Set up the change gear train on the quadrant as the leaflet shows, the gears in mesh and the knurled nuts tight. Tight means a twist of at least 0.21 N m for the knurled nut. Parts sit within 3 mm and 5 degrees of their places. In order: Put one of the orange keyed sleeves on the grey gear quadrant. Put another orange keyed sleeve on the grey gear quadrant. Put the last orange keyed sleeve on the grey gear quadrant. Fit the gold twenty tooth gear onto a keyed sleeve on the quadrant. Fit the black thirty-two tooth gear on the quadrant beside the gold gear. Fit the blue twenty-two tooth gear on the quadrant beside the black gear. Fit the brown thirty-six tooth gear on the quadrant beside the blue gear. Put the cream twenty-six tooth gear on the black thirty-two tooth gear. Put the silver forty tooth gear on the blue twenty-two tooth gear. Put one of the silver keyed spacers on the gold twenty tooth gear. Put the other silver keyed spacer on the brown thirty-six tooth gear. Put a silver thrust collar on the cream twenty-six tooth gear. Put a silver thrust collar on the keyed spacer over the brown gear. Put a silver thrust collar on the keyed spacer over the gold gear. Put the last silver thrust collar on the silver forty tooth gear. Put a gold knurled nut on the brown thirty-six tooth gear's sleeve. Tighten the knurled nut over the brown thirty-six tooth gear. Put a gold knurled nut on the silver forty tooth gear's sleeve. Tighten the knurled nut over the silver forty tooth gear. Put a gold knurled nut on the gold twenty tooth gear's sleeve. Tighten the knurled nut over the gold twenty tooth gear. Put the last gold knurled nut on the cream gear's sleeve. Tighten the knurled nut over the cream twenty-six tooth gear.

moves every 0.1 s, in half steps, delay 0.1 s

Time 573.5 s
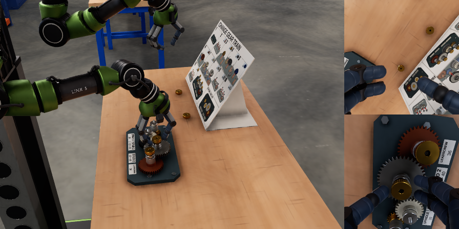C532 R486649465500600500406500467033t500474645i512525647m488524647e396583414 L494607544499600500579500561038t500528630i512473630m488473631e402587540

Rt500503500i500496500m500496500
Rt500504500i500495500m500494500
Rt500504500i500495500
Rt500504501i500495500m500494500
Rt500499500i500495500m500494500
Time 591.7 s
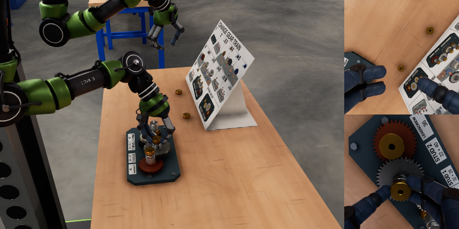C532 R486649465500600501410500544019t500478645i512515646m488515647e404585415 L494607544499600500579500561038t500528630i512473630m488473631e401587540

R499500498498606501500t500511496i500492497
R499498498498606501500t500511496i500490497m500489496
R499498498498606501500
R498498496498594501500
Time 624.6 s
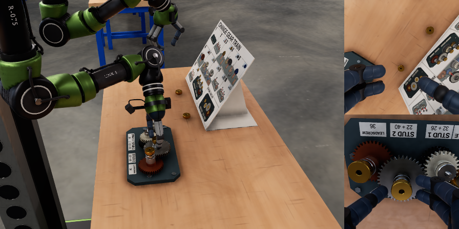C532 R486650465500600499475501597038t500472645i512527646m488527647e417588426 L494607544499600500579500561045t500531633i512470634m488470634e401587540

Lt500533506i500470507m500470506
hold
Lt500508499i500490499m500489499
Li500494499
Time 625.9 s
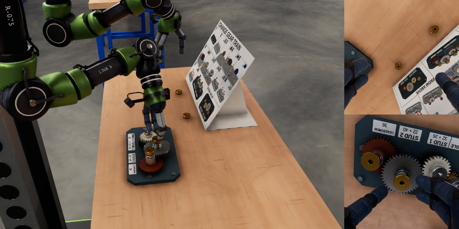C532 R486642465500600499457501590038t500472645i512527646m488527647e414587423 L498614540499600500569501572091t500555646i512447647m488447647e406588540

R514460445500468500500 L529544469502466499500t500489500i500512500m500511500
R518472427500474500500 L528544467499466498500t500489500i500512500m500512500
R520482417499480498500 L527544465499466498500t500489500i500512500m500512500
R519488413499484498500 L527544465500466500500t500488500i500506500m500511500
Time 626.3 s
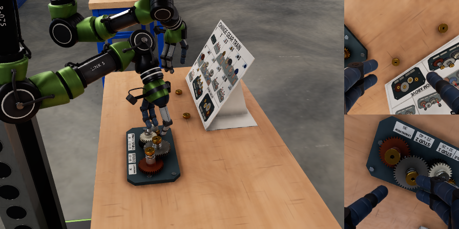C532 R488635458500600500440500580038t500472645i512527646m488527647e409587420 L502621535499600500555500584064t500542646i512461647m488460647e412588538

R520490410499486498500 L526546468500466500500t500495500i500505500m500505500
R522490409499486498500 L527550470500466500500t500495500i500504500m500504500
R524488408499486498500 L525554471500470500500t500496499i500504499m500503499
R523488411499488498500 L525556475500472500500t500498500i500502500m500502500
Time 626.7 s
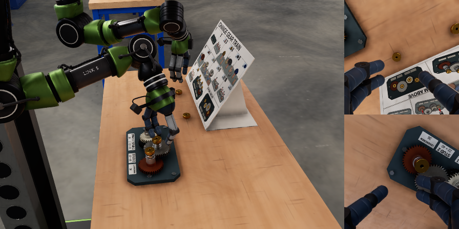C532 R492633444500600500434500575038t500472645i512527646m488527647e402585420 L507629529499600500538500592046t500533646i512469647m488469647e418587536

R523488411499488498500 L520560478500478500500t500499500i500501500
R524490408499486498500 L514566484499482498500
R523490406499486498500 L508570489499488498500
R522490405499486498500 L500572496
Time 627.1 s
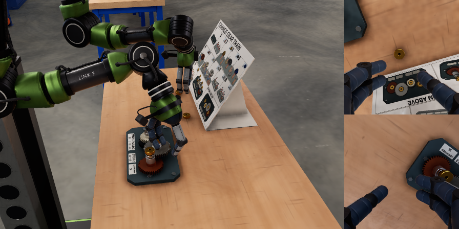C532 R496632429500600500428500570038t500472645i512527646m488527647e399585425 L511638526499600500525500597042t500530646i512471647m488471647e424586534

R519490413499488498500 L496568497500496500500
R516494424497490499500 L495560498
R513496439497492499500 L495548498
R511496453497492499500 L496536497
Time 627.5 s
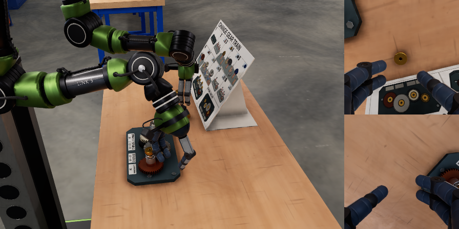C532 R499630415500600501424500564038t500472645i512527646m488527647e400585430 L511649525499600500522500598042t500530646i512471647m488471647e425586534

R507496467 L497526499
R504498478500496500500 L499518498
R502498487 L498510501
hold
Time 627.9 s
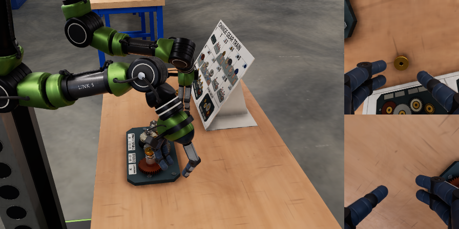C532 R501630409500600500421500562038t500472645i512527646m488527647e402586432 L511655524499600500522500598042t500530646i512471647m488471647e426586534

R499498498 L498502501
hold
hold
hold
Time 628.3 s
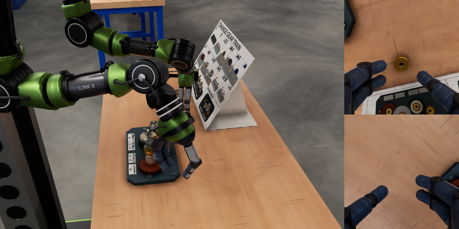C532 R501630408500600500421500561038t500472645i512527646m488527647e403586432 L511655524499600500522500598042t500530646i512471647m488471647e426586533

L501508502
L502520504
L502532504
L501538502
L500538500
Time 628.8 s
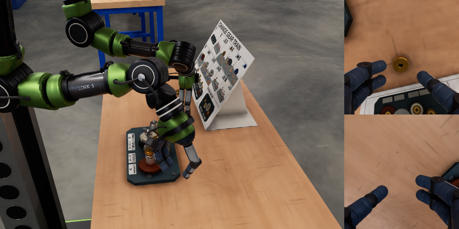C532 R501630408500600500421500561038t500472645i512527646m488527647e402586432 L511658525499600500522500598042t500530646i512471647m488471647e427586533

L498534501
L498528501
L496520502
L496516502
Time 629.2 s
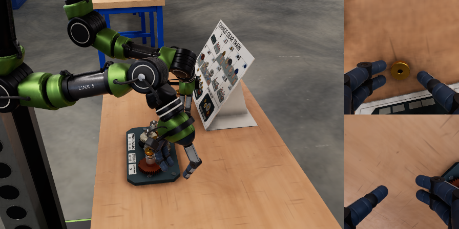C532 R501630408500600500421500561038t500472645i512527646m488527647e402586432 L512664525499600500522500598042t500530646i512471647m488471647e428586533

L498510501
hold
hold
hold
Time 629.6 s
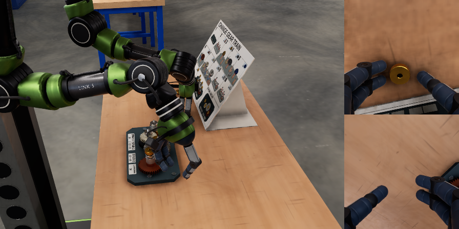C532 R501630408500600500421500561038t500472645i512527646m488527647e402586432 L511666525499600500522500598042t500530646i512471647m488471647e429585533

hold
Lt500495500i500505500m500506500
hold
Lt500494500i500505500m500506500
Lt500494500i500505500m500506500
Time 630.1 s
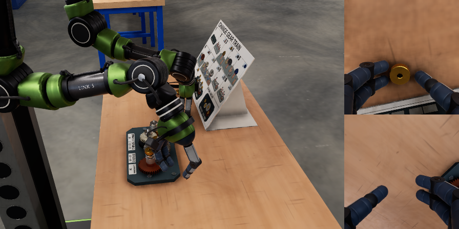C532 R501630408500600500421500561038t500472645i512527646m488527647e402586432 L511666525499600500522500598034t500526646i512475647m488476647e429585533

Lt500494500i500505500m500506500
Lt500494500i500505500m500506500
Lt500494500i500505500m500506500
Lt500499500i500505500m500506500
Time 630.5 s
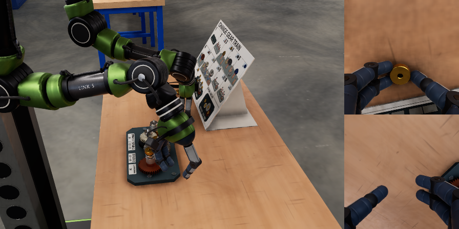C532 R501630408500600500421500561038t500472645i512527646m488527647e402586432 L511666525499600500522500598021t500519646i512480647m488482647e429585533

Lt500496498i500503499m500503498
Lt500491496i500506498m500506497
Lt500486494i500508496m500509496
Li500509497
Li500510497m500510497
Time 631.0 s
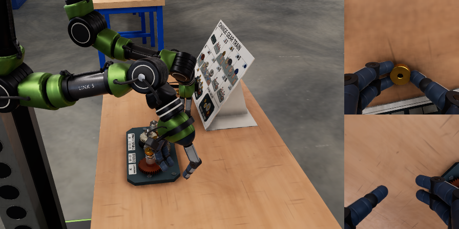C532 R501630408500600500421500561038t500472645i512527646m488527647e402586432 L511666525499600500522500598019t500518645i512481647m488483647e429585533

L497494499i500510497
L497486499
L497476499m500510496
L496464502
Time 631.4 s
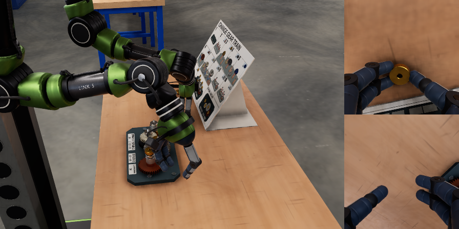C532 R501630408500600500421500561038t500472645i512527646m488527647e402586432 L511665525499600500522500598019t500517644i512481647m488483647e428585533

L496454500
L493448495
L487448489
L479450482500502500500
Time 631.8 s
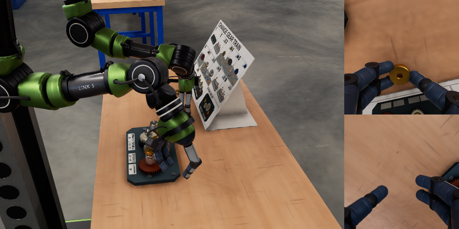C532 R501630408500600500421500561038t500472645i512527646m488527647e402586432 L511659525500600500522500598018t500517644i512481647m488483646e427586533

L472456476
L471460470
L470466468500502500500
L469468467499504503500
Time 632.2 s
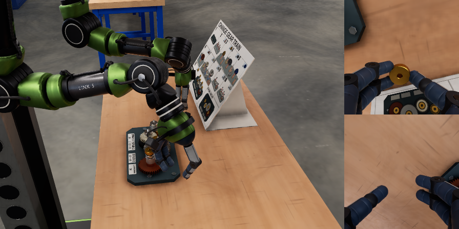C532 R501630408500600500421500561038t500472645i512527646m488527647e402586432 L508652521500600500523500597018t500517644i512481647m488483646e423587534

L470468468
L469468467
L469468467500502500500
L469468462500504500500
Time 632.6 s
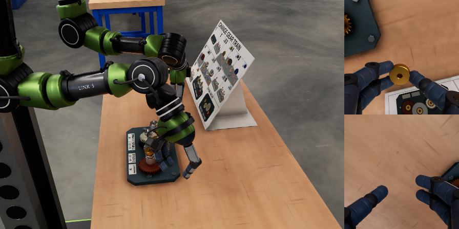C532 R501630408500600500421500561038t500472645i512527646m488527647e403586432 L503647516499600500524501597018t500517644i512481647m488483646e420587534

L468472460
L465476460498504501500
L463482461
L463486461
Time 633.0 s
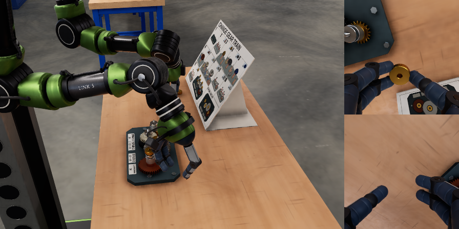C532 R501630408500600500421500561038t500472645i512527646m488527647e403586432 L498643510499600500526500597018t500517644i512481647m488483646e418587534

L462492459499502503500t500489497i500511496
L462496459499504503500
L461498457
L461498457498504501500
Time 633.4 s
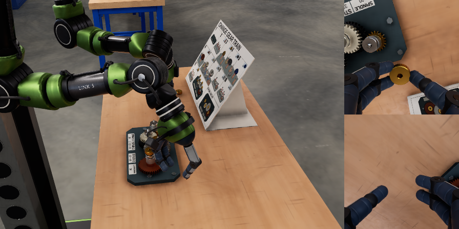C532 R501630408500600500421500561038t500472645i512527646m488527647e403586432 L493641503498600499527501596019t500518645i512481646m488484646e416587534

L461498457
L463498461500504500500
L468504465
L474512473
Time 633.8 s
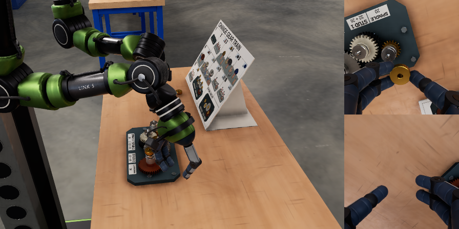C532 R501630408500600500421500561038t500472645i512527646m488527647e403586432 L487641497498600499529501596019t500518645i512481646m488484646e415587534

L482518483
L488520490498500501500
L492518498
L494512501
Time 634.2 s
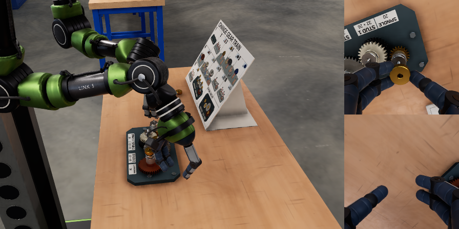C532 R501630408500600500421500561038t500472645i512527646m488527647e403586432 L484643493498600499530501595019t500518645i512481646m488484646e415587534

L496508502
hold
hold
hold
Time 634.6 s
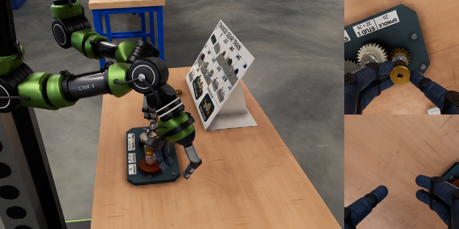C532 R501630408500600500421500561038t500472645i512527646m488527647e403586432 L483645493498600499530502595019t500518645i512481646m488484646e415587534

L497502499500496500500
L496504497500494500500
L496506497501492502500
L497504499501492502500
hold
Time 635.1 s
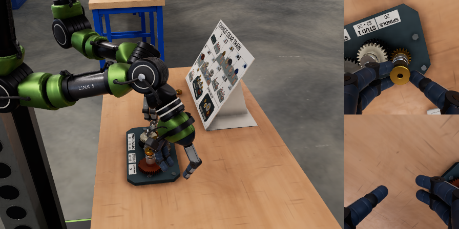C532 R501630408500600500421500561038t500472645i512527646m488527647e403586432 L483646493497600499527502596019t500518645i512481646m488484646e415587533

hold
L498500501
hold
hold
L496500502501500497500
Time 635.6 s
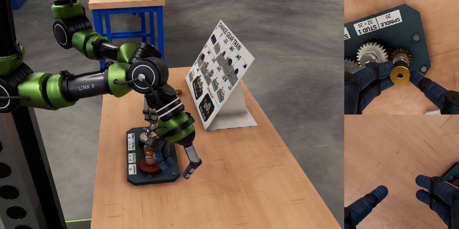C532 R501630408500600500421500561038t500472645i512527646m488527647e403586432 L483647492497600499525502597019t500518645i512481646m488484646e416587533

L496502502
L496504502
L496504502
hold
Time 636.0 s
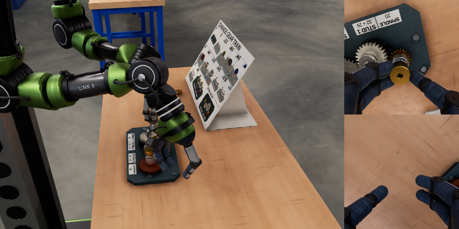C532 R501630408500600500421500561038t500472645i512527646m488527647e403586432 L483647493498600500525501597019t500518645i512481646m488484646e416587533

L496502502
L498504501
L498504501
hold
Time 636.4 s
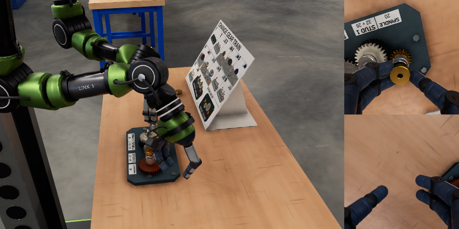C532 R501630408500600500421500561038t500472645i512527646m488527647e403586432 L483648493498600500525501597018t500518645i512481646m488484646e416587533

hold
hold
L496500500499516498500
L497500499499532498500
L497500499500546500500
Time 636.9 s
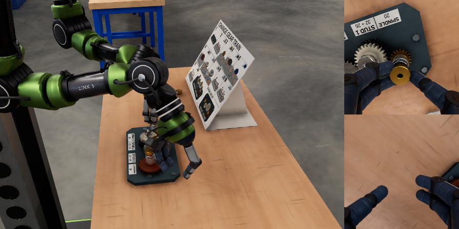C532 R501630408500600500421500561038t500472645i512527646m488527647e403586432 L483648492498600500529501596018t500518645i512481646m488484646e415587533

L497498499500550500500
L497498499500552500500t500488495m500508497
L497498499499552498500
L495498498499552498500
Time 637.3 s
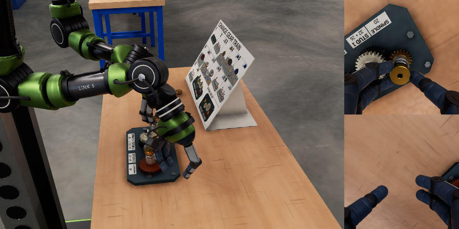C532 R501630408500600500421500561038t500472645i512527646m488527647e403586432 L483648492498600500553501585018t500518645i512481646m488484646e412588536

L495498498499552498500
L495498498500552500500
L495498498500552500500
L495500498500552500500
